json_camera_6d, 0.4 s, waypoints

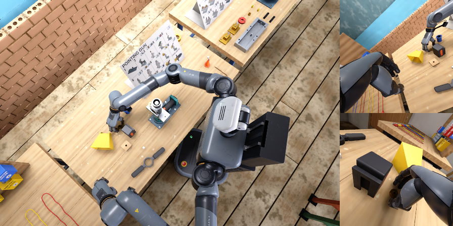R -317 83 1312, 15 39 91, -57 78 -24, 38, tips 17 20 124, 26 74 125, 6 74 124, -13 40 67. L -264 325 914, 0 29 96, 80 57 -17, 32, tips 17 -23 124, 26 -71 125, 6 -71 124, -13 -40 66. Base. Camera 1302, 0 -29 -96
{"right": {"position": [-0.317, 0.083, 1.312], "rotation": [0.807, 0.486, -0.336, -0.573, 0.783, -0.242], "gripper": 0.038, "thumb": [0.017, 0.020, 0.124], "index": [0.026, 0.074, 0.125], "middle": [0.006, 0.074, 0.124], "ring": [-0.013, 0.040, 0.067]}, "left": {"position": [-0.264, 0.325, 0.914], "rotation": [0.594, -0.769, 0.234, 0.804, 0.569, -0.172], "gripper": 0.032, "thumb": [0.017, -0.023, 0.124], "index": [0.026, -0.071, 0.125], "middle": [0.006, -0.071, 0.124], "ring": [-0.013, -0.040, 0.066]}, "base": [0.000, 0.000, 0.000]}

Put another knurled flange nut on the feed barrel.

{"right": {"position": [-0.317, 0.085, 1.318], "rotation": [0.807, 0.487, -0.335, -0.573, 0.783, -0.242], "gripper": 0.034, "thumb": [0.017, 0.023, 0.124], "index": [0.026, 0.071, 0.125], "middle": [0.006, 0.072, 0.125], "ring": [-0.013, 0.040, 0.067]}, "left": {"position": [-0.264, 0.325, 0.914], "rotation": [0.594, -0.769, 0.234, 0.804, 0.569, -0.172], "gripper": 0.031, "thumb": [0.017, -0.023, 0.124], "index": [0.026, -0.072, 0.125], "middle": [0.006, -0.071, 0.124], "ring": [-0.013, -0.040, 0.066]}, "base": [0.000, 0.000, 0.000]}
